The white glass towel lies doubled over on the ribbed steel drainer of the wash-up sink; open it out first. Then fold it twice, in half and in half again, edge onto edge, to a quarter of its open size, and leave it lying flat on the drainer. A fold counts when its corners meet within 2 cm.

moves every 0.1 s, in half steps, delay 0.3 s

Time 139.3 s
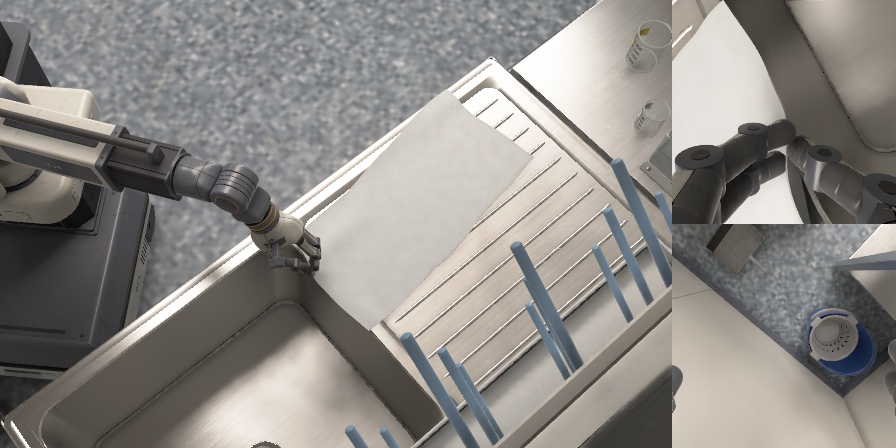C565 R293847315500600500600500490126t500425646i512574647m488574647e287794339 L490868398548585478412547490000t500510645i512500646m488496646e437820420

L461466472508512491500
L460456469
L460450469
L462446470500502500500
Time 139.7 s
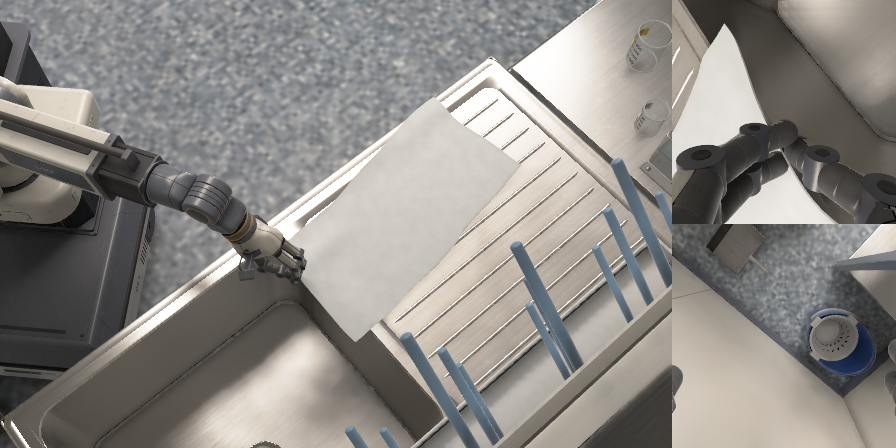C565 R293847315500600500600500490126t500425646i512574647m488574647e287794339 L484865393554581478418557508000t500509645i512500646m488496646e427819417

L465444473
L468444477
L473446480
L479458484
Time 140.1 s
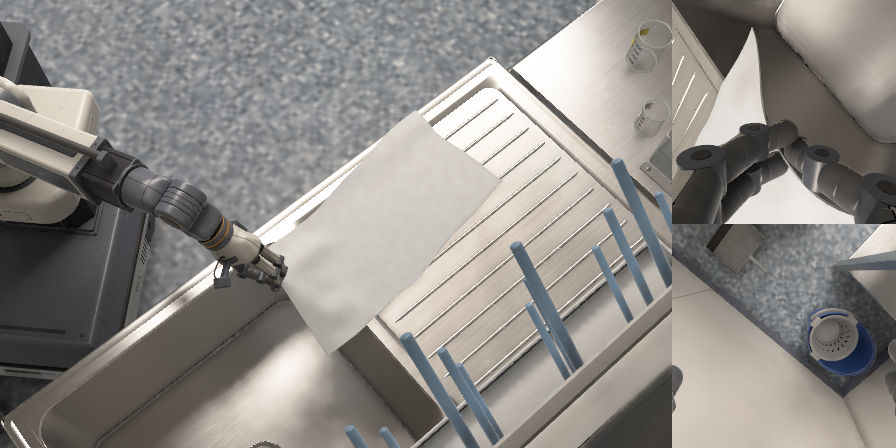C565 R293847315500600500600500490126t500425646i512574647m488574647e287794339 L475855386555580478420559513000t500509645i512500646m488496646e420812412

L487472491
L492484497
hold
hold
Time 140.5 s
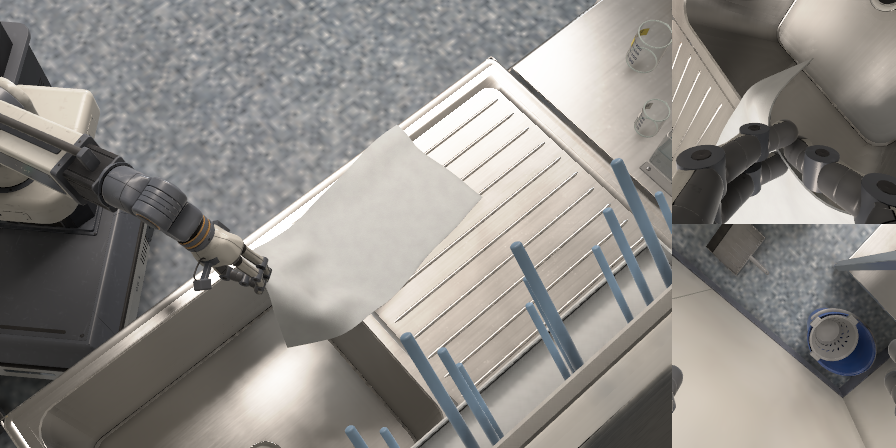C565 R293847315500600500600500490126t500425646i512574647m488574647e287794339 L469845381555580478420559514000t500509645i512500646m488496646e416804408

hold
L499498502
hold
hold
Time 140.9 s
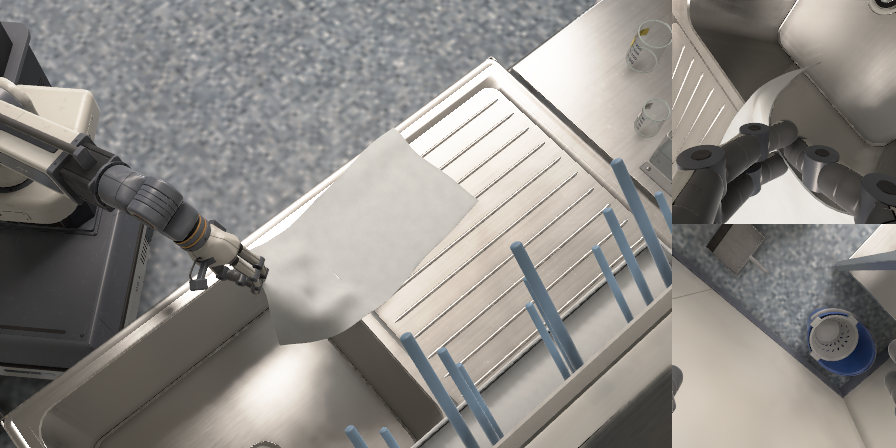C565 R293847315500600500600500490126t500425646i512574647m488574647e287794339 L469843381555580478420559514000t500509645i512500646m488496646e416803408

hold
hold
L499486502
L498474503
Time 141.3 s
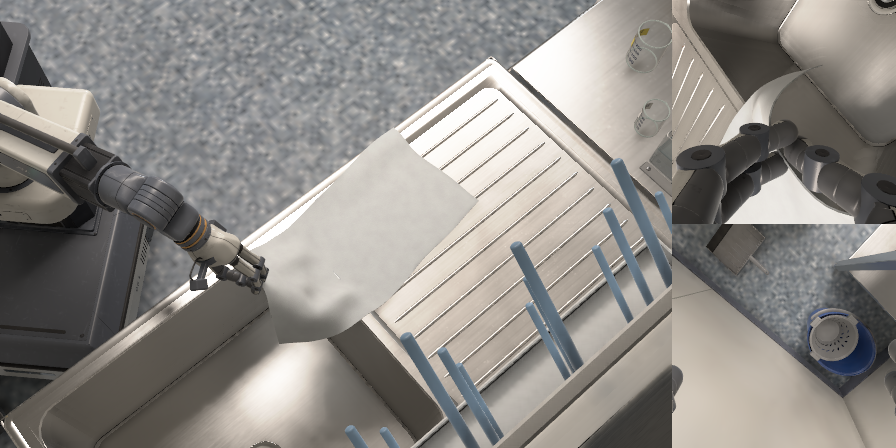C565 R293847315500600500600500490126t500425646i512574647m488574647e287794339 L469843381555580478420559514000t500509645i512500646m488496646e416803408

L499456509
L503444514
L511438524497500501500
L521442533
L530448546496500502500
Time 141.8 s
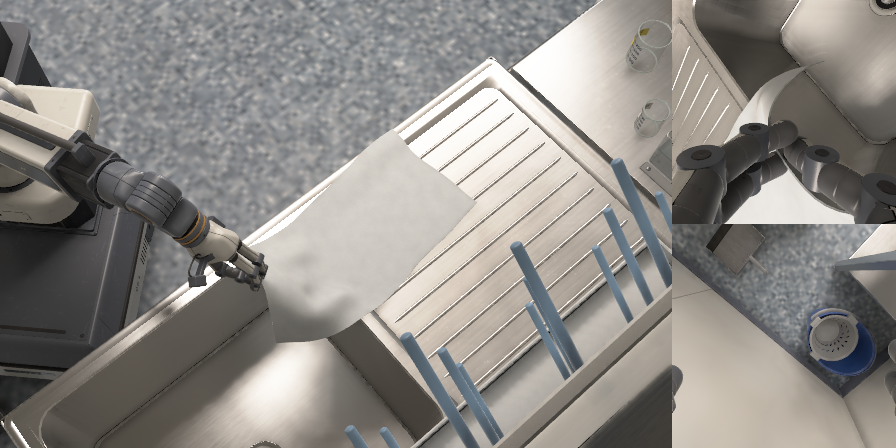C565 R293847315500600500600500490126t500425646i512574647m488574647e287794339 L469839381555580478420559514000t500509645i512500646m488496646e416799408

L535454549496500502500
L538462556496500502500
L541470558494500501500
L543478562494500501500
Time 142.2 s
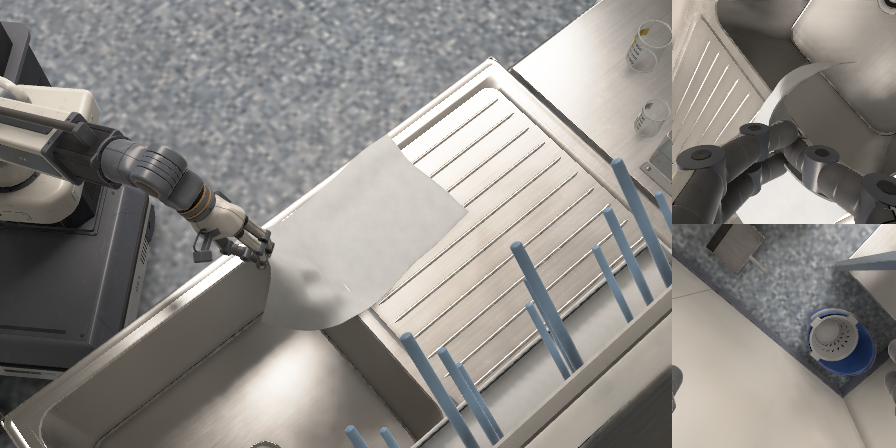C565 R293847315500600500600500490126t500425646i512574647m488574647e287794339 L473827387554580476420558513000t500509645i512500646m488496646e420790413

L543482562494498501500
L543486559496498502500
L539488554496498502500
L529490540496500502500
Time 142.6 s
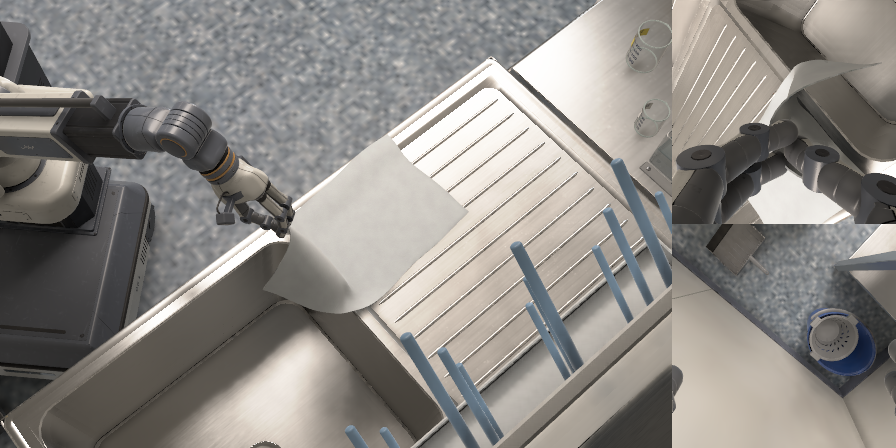C565 R293847315500600500600500490126t500425646i512574647m488574647e287794339 L482821399553580473419557511000t500509645i512500646m488496646e429784424

L518490528497500501500
L507494514
hold
hold
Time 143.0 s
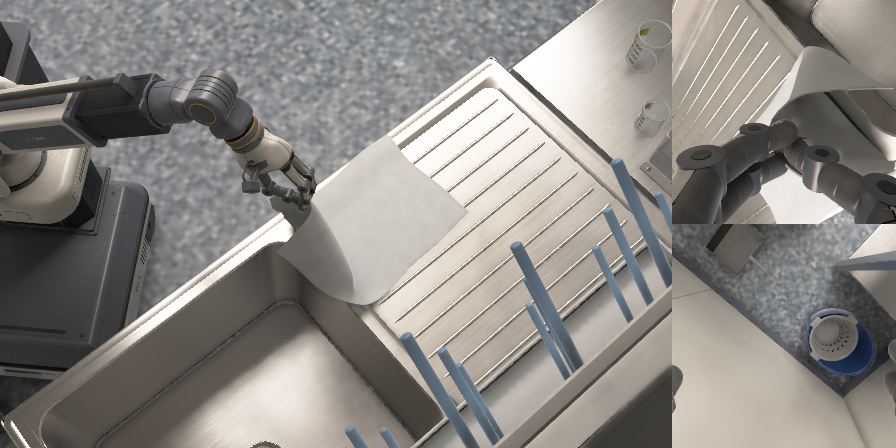C565 R293847315500600500600500490126t500425646i512574647m488574647e287794339 L490819409552581471418556508000t500509645i512500646m488496646e437782433

hold
hold
hold
hold
